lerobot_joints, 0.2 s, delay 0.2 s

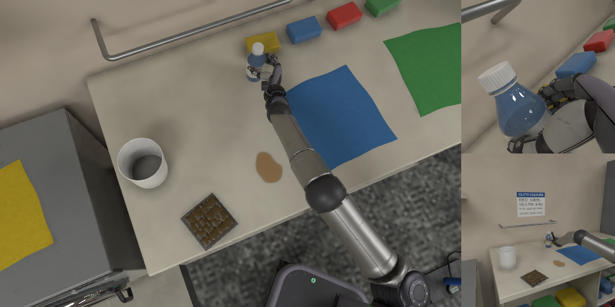R joints 114 22 -41 59 53 19 66, 600 -650 983, 89 -38 -23, -39 -92 0, 51, tips 13 7 105, 17 71 105, 3 71 105, -11 69 102. Torso joints 680. Camera 460 -53 1877, 11 -30 -95, -93 -38 1
{"j1.pos": 113.5, "j2.pos": 22.0, "j3.pos": -41.2, "j4.pos": 58.7, "j5.pos": 52.6, "j6.pos": 19.1, "j7.pos": 65.6, "grip.pos": 63, "thumb_x.pos": 12.7, "thumb_y.pos": 7.5, "thumb_z.pos": 104.6, "index_x.pos": 17.4, "index_y.pos": 70.9, "index_z.pos": 105.1, "middle_x.pos": 3.0, "middle_y.pos": 70.6, "middle_z.pos": 104.9, "ring_x.pos": -10.8, "ring_y.pos": 69.3, "ring_z.pos": 101.9, "t1.pos": 679.6}

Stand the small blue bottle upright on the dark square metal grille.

{"j1.pos": 115.1, "j2.pos": 21.5, "j3.pos": -41.9, "j4.pos": 59.6, "j5.pos": 52.6, "j6.pos": 18.6, "j7.pos": 65.1, "grip.pos": 45, "thumb_x.pos": 14.0, "thumb_y.pos": 32.9, "thumb_z.pos": 100.2, "index_x.pos": 17.6, "index_y.pos": 55.3, "index_z.pos": 103.3, "middle_x.pos": 3.2, "middle_y.pos": 63.0, "middle_z.pos": 103.9, "ring_x.pos": -10.6, "ring_y.pos": 65.9, "ring_z.pos": 101.5, "t1.pos": 679.7}
